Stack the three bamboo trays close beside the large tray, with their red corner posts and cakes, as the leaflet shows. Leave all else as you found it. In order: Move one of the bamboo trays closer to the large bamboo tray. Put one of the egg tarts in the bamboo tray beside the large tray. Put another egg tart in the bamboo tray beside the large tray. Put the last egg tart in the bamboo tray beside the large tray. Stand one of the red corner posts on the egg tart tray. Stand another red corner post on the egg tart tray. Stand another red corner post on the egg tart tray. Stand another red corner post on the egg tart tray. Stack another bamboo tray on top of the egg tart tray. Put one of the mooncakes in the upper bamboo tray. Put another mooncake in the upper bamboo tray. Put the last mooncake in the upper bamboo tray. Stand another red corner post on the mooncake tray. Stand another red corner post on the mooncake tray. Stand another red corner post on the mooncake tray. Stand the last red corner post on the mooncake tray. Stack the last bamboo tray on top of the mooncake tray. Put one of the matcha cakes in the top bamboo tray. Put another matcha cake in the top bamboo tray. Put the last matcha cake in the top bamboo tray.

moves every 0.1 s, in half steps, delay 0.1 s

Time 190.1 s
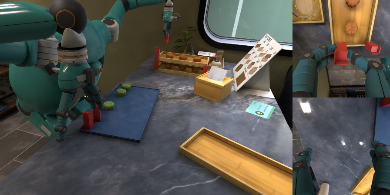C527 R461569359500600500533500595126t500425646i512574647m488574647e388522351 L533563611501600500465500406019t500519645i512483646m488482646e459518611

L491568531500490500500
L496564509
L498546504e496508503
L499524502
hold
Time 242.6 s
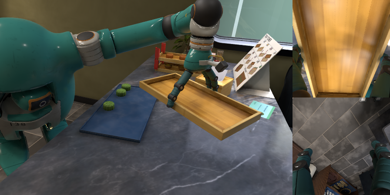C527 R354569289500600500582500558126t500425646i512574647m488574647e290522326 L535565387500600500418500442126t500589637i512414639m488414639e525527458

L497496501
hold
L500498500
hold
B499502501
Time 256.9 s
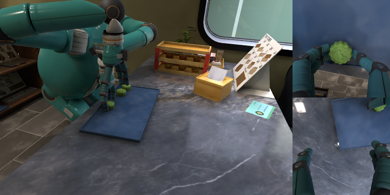C527 R476569403500600500531500595126t500425646i512574647m488574647e403522394 L462609447500600500489500401045t500532646i512469647m488469647e502542510

Lt500493498
Li500506499m500505499
Lt500494499i500507499
hold
hold
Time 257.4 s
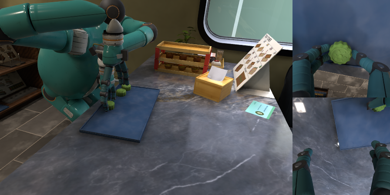C527 R476569403500600500531500595126t500425646i512574647m488574647e403522394 L462609447500600500489500401043t500530645i512469646m488470646e502542510

L502478501
L504454502
L505430503
L510418507
L527424527500498500500
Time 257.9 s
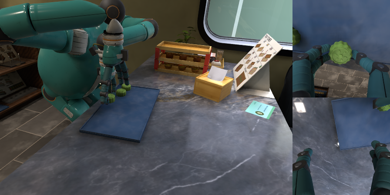C527 R476569403500600500531500595126t500425646i512574647m488574647e403522394 L463596448500600500490500401043t500530645i512469647m488470646e504535511

L546442547500496500500
L557462560500494500500
L560474563502494501500
L564476563502494501500
L564472563502494501500
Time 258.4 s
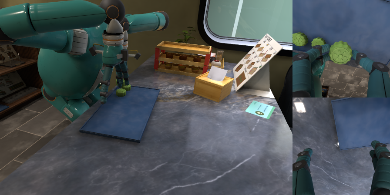C527 R476569403500600500531500595126t500425646i512574647m488574647e403522394 L478585464500600499494499400043t500530645i512469647m488470646e520529526

L562470564502494501500
L560472563502494501500
L560474563501494498500
L560474563501494498500
L562474564502494501500
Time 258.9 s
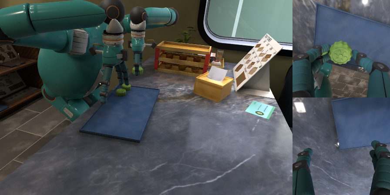C527 R476569403500600500531500595126t500425646i512574647m488574647e403522394 L495577481500600499500499400043t500530645i512469647m488470646e532526546

L561474562502494501500
L563476563502494501500
L564478563501494498500e518488580
L564480565500494500500
L560480568502494501500
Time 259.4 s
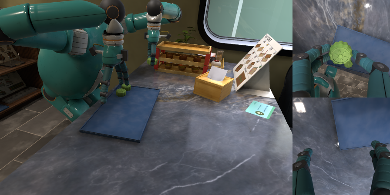C527 R476569403500600500531500595126t500425646i512574647m488574647e403522394 L512571499500600499506499400043t500530645i512469647m488470646e539524568

L562482569502494501500
L562484569501494498500
L561484566501494498500
L561484562
L563484563500494500500
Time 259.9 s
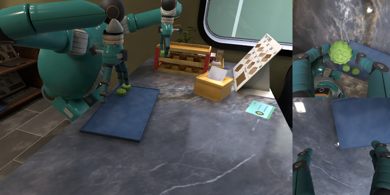C527 R476569403500600500531500595126t500425646i512574647m488574647e403522394 L528566517500600500511500401043t500530645i512469647m488470646e539525589

L563484567500494500500e486494569
L562484569502494501500
L562482569503494499500
L563484567501494498500
L563486567500494500500
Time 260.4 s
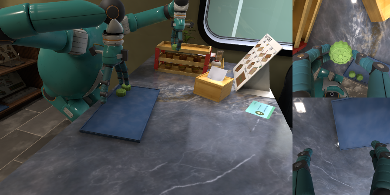C527 R476569403500600500531500595126t500425646i512574647m488574647e403522394 L545562536500600500517500401043t500530645i512469647m488470646e535525607

L563488567500494500500
L564490565501494498500
L564492565501494498500
L564494568500494500500
L564496568500494500500
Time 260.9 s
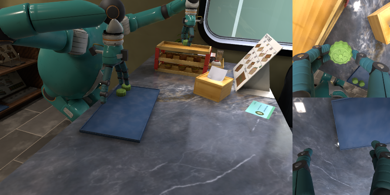C527 R476569403500600500531500595126t500425646i512574647m488574647e403522394 L563559554499600499522500402043t500530645i512469647m488470646e530526617

L564496568501494498500e488496519
L563496567501494498500
L563496567501494498500
L561508566500494500500
L554522558
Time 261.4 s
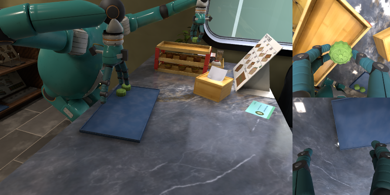C527 R476569403500600500531500595126t500425646i512574647m488574647e403522394 L580559573499600499528499404043t500530645i512469647m488470646e528526620

L535544538501498498500
L516560517
L503556504501498498500
L500542500
L500522500
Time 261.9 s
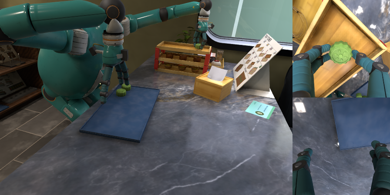C527 R476569403500600500531500595126t500425646i512574647m488574647e403522394 L584572578500600500529500404043t500530645i512469647m488470646e528531623

L500506500
hold
hold
Lt500497499i500503499m500502500
Lt500501500i500501500m500501500
Lt500502500i500498500m500498500
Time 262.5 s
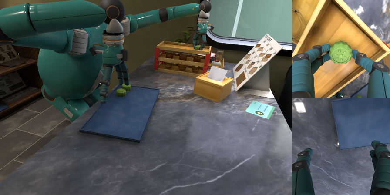C527 R476569403500600500531500595126t500425646i512574647m488574647e403522394 L584573578500600500529500404044t500531645i512469646m488470646e527531623

Lt500503500i500497500m500497500
Lt500503500i500496500m500495500
Lt500507500i500494500m500494500
Lm500495500
Lm500496500
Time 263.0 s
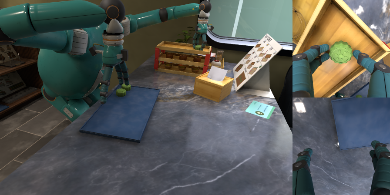C527 R476569403500600500531500595126t500425646i512574647m488574647e403522394 L584573578500600500529500404056t500538645i512464647m488464646e527531623

hold
hold
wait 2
L500480500
L496456498
L486438488500498500500
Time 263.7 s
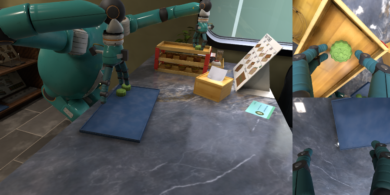C527 R476569403500600500531500595126t500425646i512574647m488574647e403522394 L584568578500600499529499404060t500539645i512462646m488462646e528530623

L471436477502496501500e502472487
L455456460502494501500
L440484445500492500500
L433502442500490500500
L431506441499488502500
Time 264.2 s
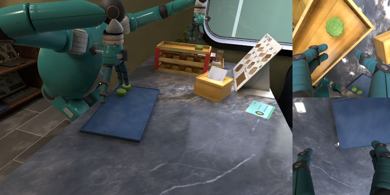C527 R476569403500600500531500595126t500425646i512574647m488574647e403521394 L571559566501600500535500406060t500539645i512462646m488462646e527526622

L431506441499488502500
L431506441499490502500
L429506440499490502500e506490483
L429506440499490502500
L431506441500490500500
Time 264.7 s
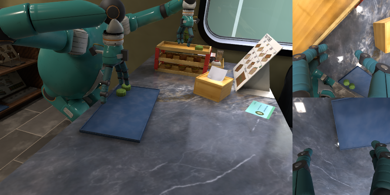C527 R476569403500600500531500595126t500425646i512574647m488574647e403522394 L552561550500600500545500411060t500539645i512462646m488462646e529525618

L433508442500490500500
L429514445499490502500
L428518448499490502500
L427520450499488502500
L427522450499488502500
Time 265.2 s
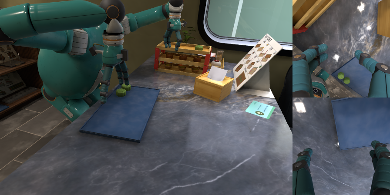C527 R476569403500600500531500595126t500425646i512574647m488574647e403522394 L533565535500600500553500415060t500539645i512462646m488462646e534524608

L427522450499490502500
L427524450500490500500e514490445
L427524450498490499500
L428524453499490502500
L427526454499490502500
